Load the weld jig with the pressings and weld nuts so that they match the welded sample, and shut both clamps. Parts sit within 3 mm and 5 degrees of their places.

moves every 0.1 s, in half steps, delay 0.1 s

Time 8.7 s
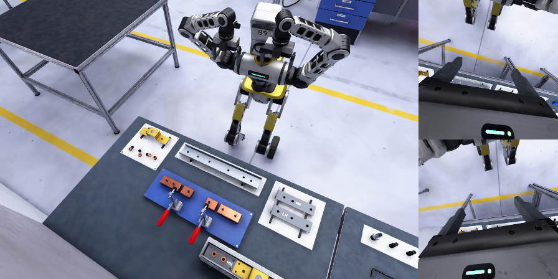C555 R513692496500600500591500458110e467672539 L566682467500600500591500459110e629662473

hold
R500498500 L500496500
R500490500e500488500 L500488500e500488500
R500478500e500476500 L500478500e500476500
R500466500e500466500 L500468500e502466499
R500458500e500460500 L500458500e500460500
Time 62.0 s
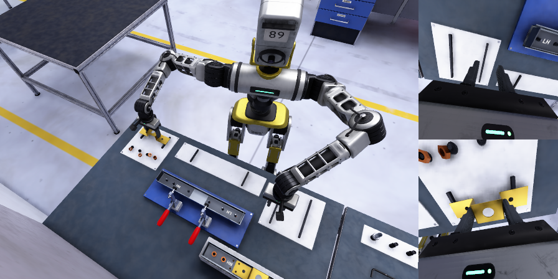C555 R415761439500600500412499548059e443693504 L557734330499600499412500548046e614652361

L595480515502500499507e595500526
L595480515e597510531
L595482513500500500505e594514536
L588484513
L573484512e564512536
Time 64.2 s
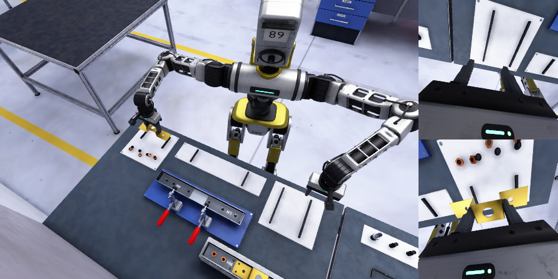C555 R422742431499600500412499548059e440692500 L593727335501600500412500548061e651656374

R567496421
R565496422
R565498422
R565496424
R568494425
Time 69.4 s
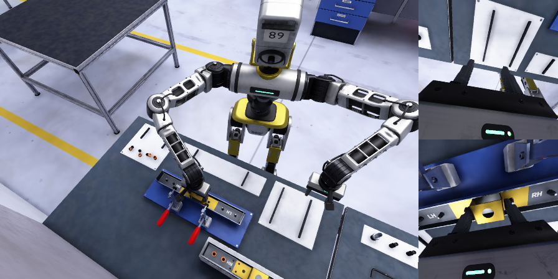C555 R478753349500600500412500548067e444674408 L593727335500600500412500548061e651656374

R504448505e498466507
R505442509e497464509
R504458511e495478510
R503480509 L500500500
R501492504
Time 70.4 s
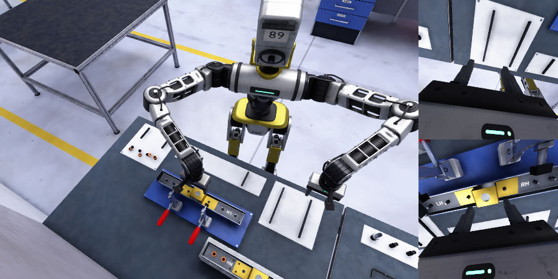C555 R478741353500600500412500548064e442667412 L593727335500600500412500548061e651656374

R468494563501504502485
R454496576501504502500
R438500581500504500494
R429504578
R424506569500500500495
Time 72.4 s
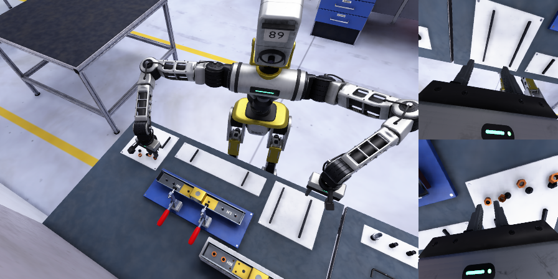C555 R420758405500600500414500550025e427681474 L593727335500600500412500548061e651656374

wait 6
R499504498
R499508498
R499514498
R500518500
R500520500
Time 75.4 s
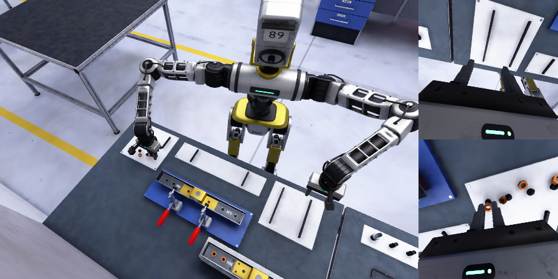C555 R420758405500600500414500550016e426680473 L593727335500600500412500548061e651656374

R528438463
R539460445
R547482432502498499500
R550494429
R551496431
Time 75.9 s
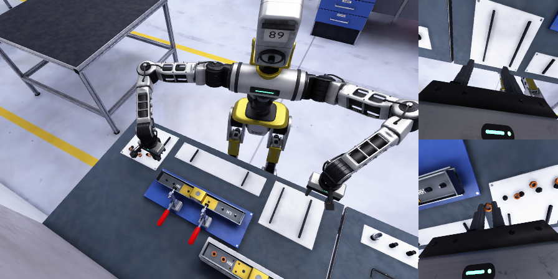C555 R430747392500600501413500549016e425678464 L593727335501600500412500548061e651656374

R552496433498498501500
R551496431
R552494428e512482422
R553496430
R541506440500498500500
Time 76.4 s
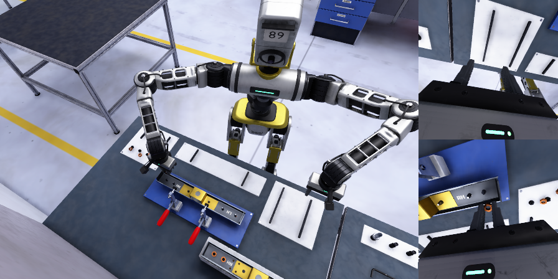C555 R443746373500600500413499549016e426675443 L593727335501600500412501548061e651656374

R529520453
R516524472
R506522487
R501512496
hold
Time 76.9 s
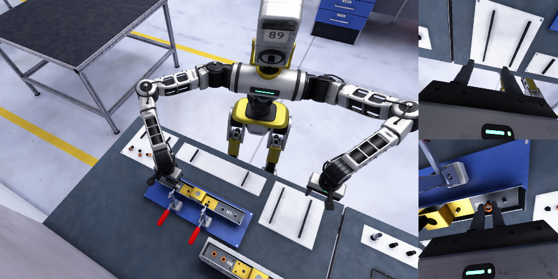C555 R449751364500600500412500548016e430675431 L593727335501600500412500548061e651656374

R500500500
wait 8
R501502502
R499504504
R499508504
R501508502
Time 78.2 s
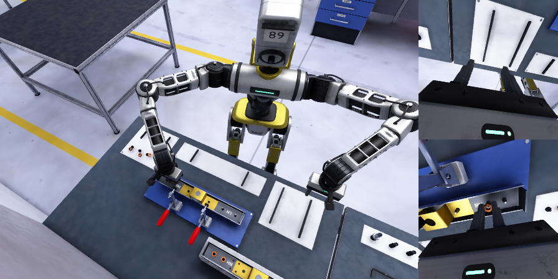C555 R449751365500600500412500548016e430675431 L593727335500600500412500548061e651656374

R500510500
R500510500
R500512500
R500510500
R500508500
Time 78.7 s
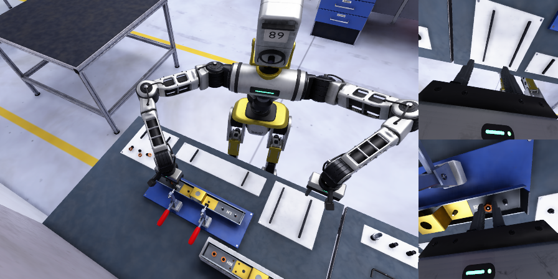C555 R449754365500600500412500548016e430676431 L593727335500600500412500548061e651656374

R500508500
R500508500
hold
R500502500
hold
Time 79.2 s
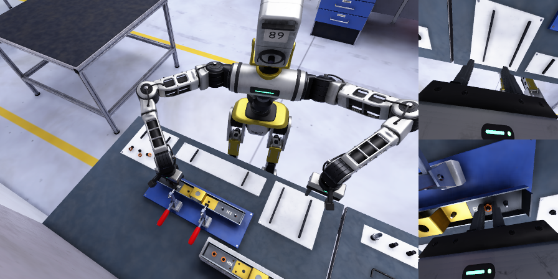C555 R449756365500600500412500548016e430677430 L593727335500600500412500548061e651656374

hold
hold
R500500500500500500515
R500500500500500500508
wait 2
R501498502
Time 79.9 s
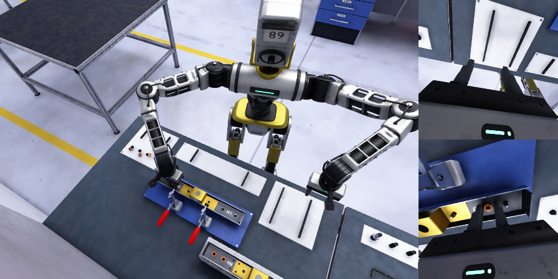C555 R449756365500600500412500548024e430677430 L593727335500600500412500548061e651656374

R501494502
R500484500
R500472500
R500464500
R500462500
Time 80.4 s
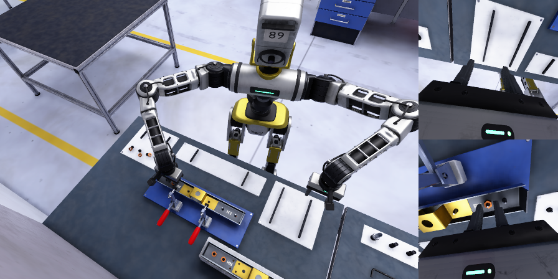C555 R449752365500600500412500548024e430676431 L593727335500600500412500548061e651656374

R497466499
R497478499
R500488500
hold
hold
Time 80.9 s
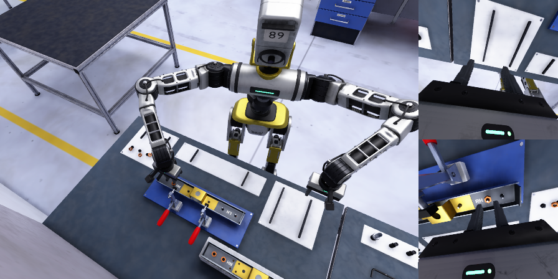C555 R449745365500600500412500548024e429674432 L593727335500600500412500548061e651656374

R500500500
hold
R499500503500498500500
R494498513500496500500
R484496528500494500500
R471496547500488500500
R455496561500484500500
R441498570500482500500
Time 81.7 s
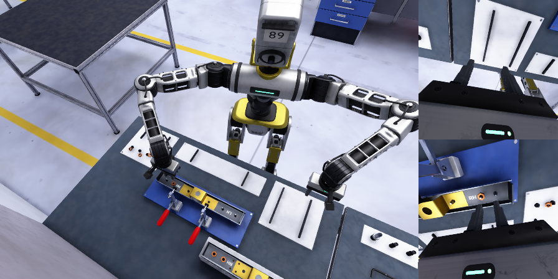C555 R446745371500600500410500543024e427674439 L593727335500600500412500548061e651656374

R431504571499480498500
R426510569500480500500
R423512565500480500500
R424514563500480500500
R421512562500480500500
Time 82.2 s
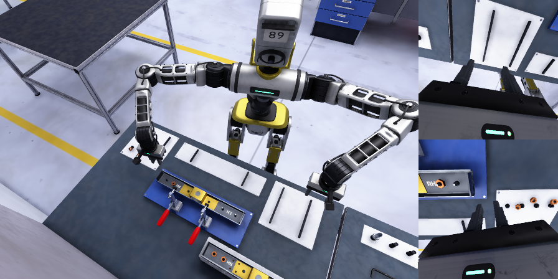C555 R427746389500600500404500526024e425678460 L593727335500600500412500548061e651656374

R421510560501480502500
R420510558501480502500
R422516557500482500500
R435528551500484500500
R457548535
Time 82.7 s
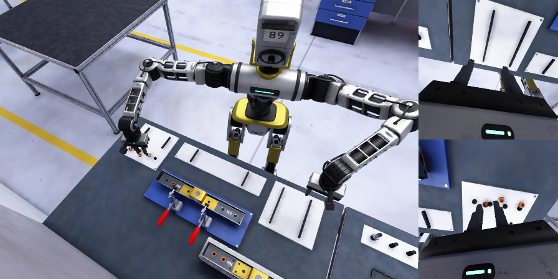C555 R406749405500600499400500509024e426680473 L593727335500600500412500548061e651656374

R477556518503496501500
R490544508
R496524501
R500508500498500501500
R500502500
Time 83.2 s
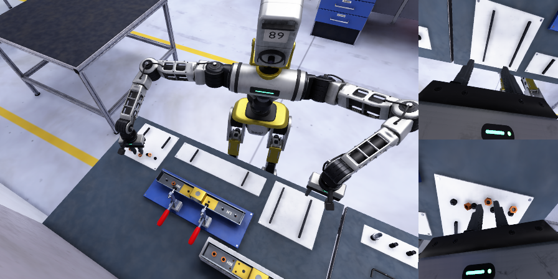C555 R400760410500600501400500504024e426681473 L593727335500600500412500548061e651656374

R500500500
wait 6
R500502500
R502506499
R502510499502500499500
R501514497
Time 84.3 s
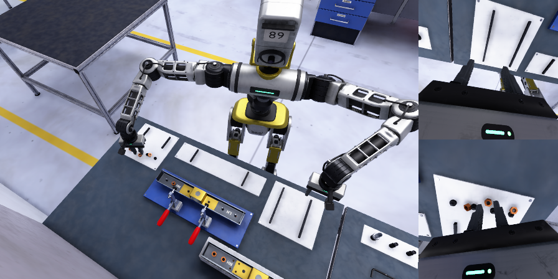C555 R400761410500600500400500504024e426681473 L593727335500600500412500548061e651656374

R499518498
R499518498
R500514500
R500508500
hold
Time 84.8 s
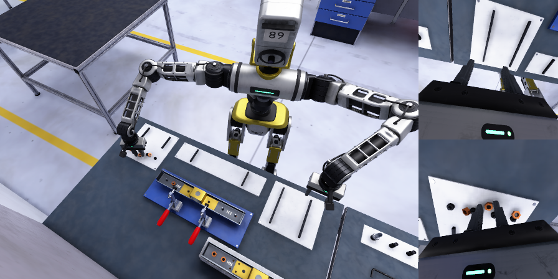C555 R400765410500600500400500504024e426681470 L593727335500600500412500548061e651656374

hold
R500500500500500500476
hold
hold
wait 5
R500490500
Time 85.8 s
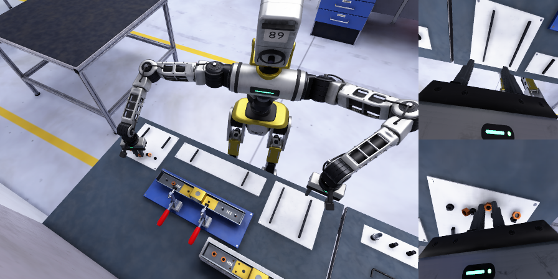C555 R400765410500600500400500504016e426681470 L593727335500600500412500548061e651656374

R500478500
R498460501
R501444497500502500500
R514436485500506500500
R530438471500510500500
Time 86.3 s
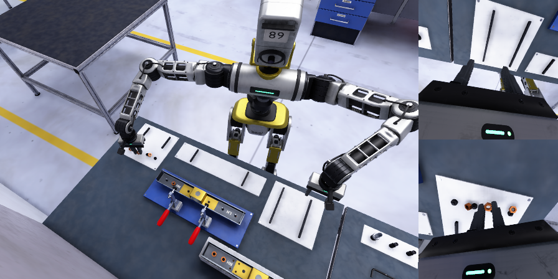C555 R400757410500600500400500504016e426680473 L593727335501600500412500548061e651656374

R546456453500514500500
R557476443502518499500
R563486441502522499500
R567488442500522500500
R567490442497520499500
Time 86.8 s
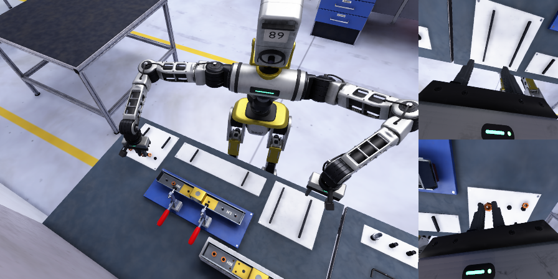C555 R412747398500600501402500519016e425679467 L593727335501600500412500548061e651656374

R567490440497520499500
R567488440500522500500e500488441 Le500500500
R567486440500522500500
R564486439500522500500
R561494442500520500500
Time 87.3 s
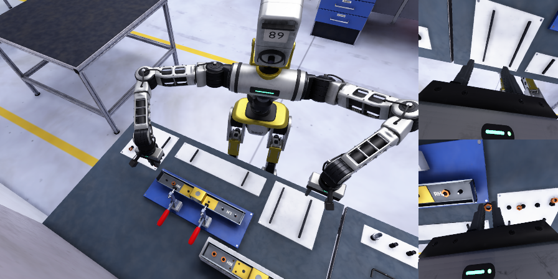C555 R430744382500600500407500538016e425677453 L593727335501600500412500548061e651656374

R544514450500514500500
R527532460497508499500
R511534475
R504524486
R501512496500500500500
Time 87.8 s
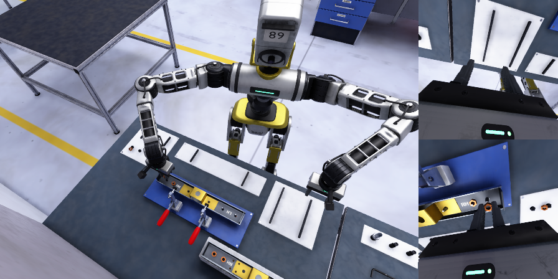C555 R441748370500600500412500548016e427678439 L593727335501600500412500548061e651656374

hold
R500500500
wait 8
R500502500
R500506500
R500508500
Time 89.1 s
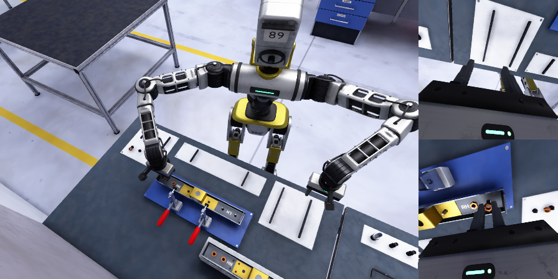C555 R441750369500600500412500548016e427678439 L593727335500600500412500548061e651656374

R500510500
R500510500
R500512500
R500512500
R498512501
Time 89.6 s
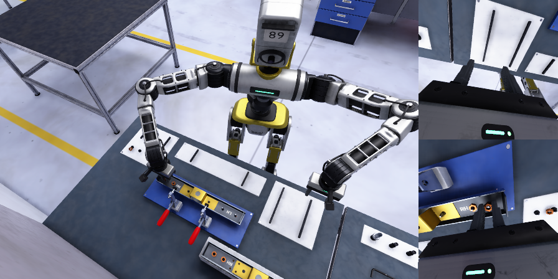C555 R441753369500600500412500548016e427679438 L593727335500600500412500548061e651656374

R498510501
R500508500
R498506501
R498504501
R498504501
